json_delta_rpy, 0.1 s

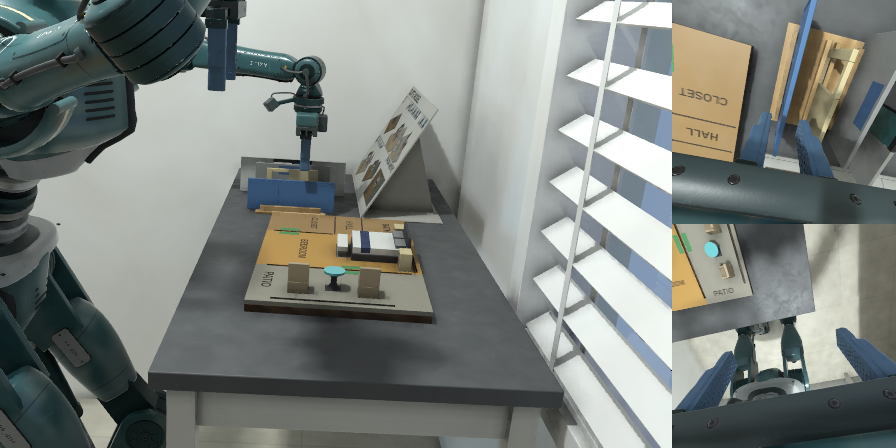R 316 -156 379, 0 0 -100, 0 -100 0, 110. L 429 486 120, 0 0 -100, 0 100 0, 28. Base. Camera 426 -1091 487, 5 95 -31, 100 -3 7

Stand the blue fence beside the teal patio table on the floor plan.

{"left": {"position": {"x": -6.5, "y": -0.4, "z": -4.0}}}
